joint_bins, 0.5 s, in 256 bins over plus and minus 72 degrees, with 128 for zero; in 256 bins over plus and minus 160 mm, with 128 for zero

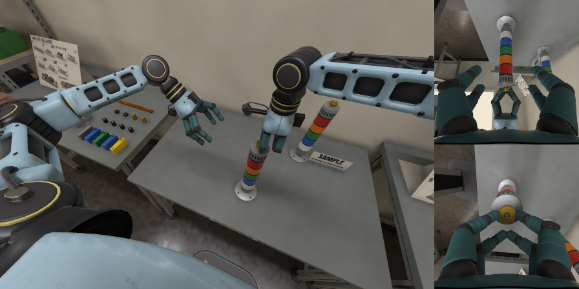R joints 115 9 -110 86 117 -78 61, 455 18 340, -1 0 -100, 99 14 -1, 21, tips 19 -18 130, 19 20 131, -19 6 126, -19 -6 127. L joints 62 73 -59 108 121 -71 -150, 449 201 336, 3 -70 -72, 100 4 0, 80, tips 19 48 131, 19 -48 131, -19 -48 131, -19 48 131. Torso joints 755. Base. Camera 124 33 710, 57 26 -78, 41 -91 0

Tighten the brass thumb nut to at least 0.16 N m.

132 127 124 131 133 132 164 15 128 128 128 128 128 128 128 128 128 128 128 128 128 128 128 128 128 128 128 183 128 128 128 128 128 128 128 128 128 128 128 128 128 128 128 128
